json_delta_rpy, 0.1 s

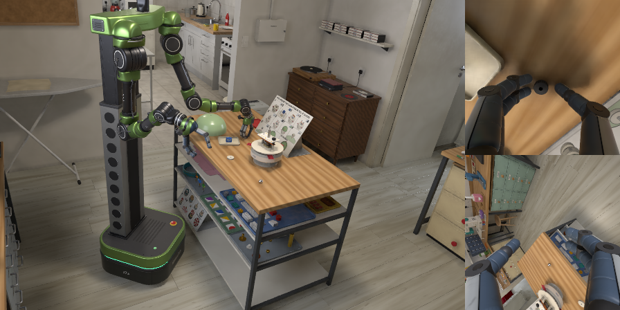R 505 -361 327, 62 -12 -78, -78 -1 -62, 72, tips 0 -45 145, 12 44 147, -12 44 147. L 506 536 18, -1 -7 -100, 38 92 -6, 36, tips 0 28 145, 12 -24 146, -12 -25 146. Base. Camera 1010 -1755 1093, -22 86 -47, 95 29 9

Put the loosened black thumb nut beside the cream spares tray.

{"right": {"grip": 0.58}, "left": {"position": {"x": 0.1, "y": 0.0, "z": 4.4}, "grip": 0.32}}
